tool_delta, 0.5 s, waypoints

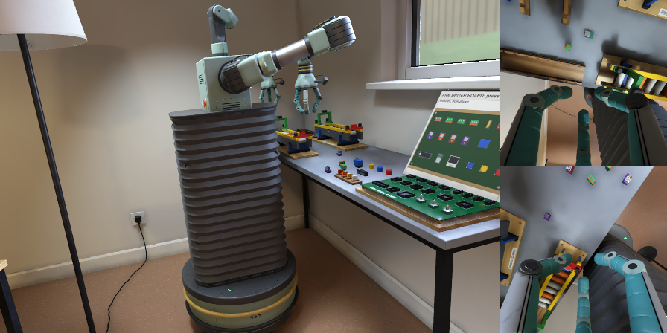R 228 144 1459, 1 100 1, -96 1 -27, 40, tips 0 -28 146, 24 14 147, -24 14 146. L 99 144 1936, 0 100 -1, 84 -1 -54, 40, tips 0 28 147, 24 -14 147, -24 -14 147. Base. Camera 1093, -2 24 97, 100 10 0

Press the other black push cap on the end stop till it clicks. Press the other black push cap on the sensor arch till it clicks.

R502500500500500500501t500499500i500500500m500500500 L502498501501500500500t500500500i500500500m500500500
